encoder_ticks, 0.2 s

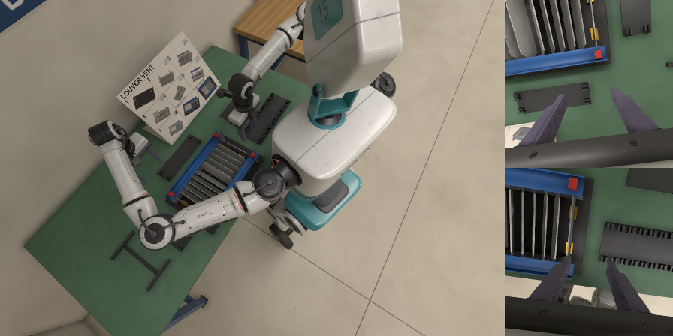R joints 113 -4 -96 96 -68 81 81, 320 98 141, 1 0 -100, 26 -97 0, 64. L joints 96 74 -78 88 -88 108 -150, 433 480 172, 0 0 -100, -26 97 0, 80. Torso joints 360. Base. Camera -96 371 929, 33 -21 -92, -67 -74 -7
3335,2003,959,3135,1276,2970,2975,64,3144,2890,1164,3053,1042,3282,336,80,360,0,0,2048

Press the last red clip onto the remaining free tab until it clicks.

3337,2050,962,3093,1283,3009,2893,80,3149,2901,1170,3000,1019,3295,269,80,360,0,0,2048
